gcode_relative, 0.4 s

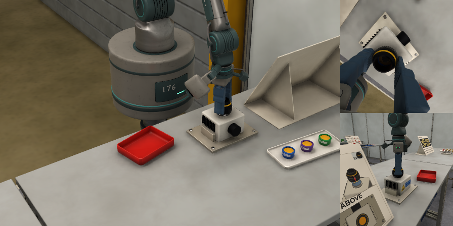R 496 -13 113, 0 0 -100, 57 -82 0, 54. Base. Camera 1738 -909 1082, -73 42 -54, 50 86 -1

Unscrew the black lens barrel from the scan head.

G91 G1 X5.3 Y5.2 Z1.0 A0.0 B0.0 C15.9 S44.2
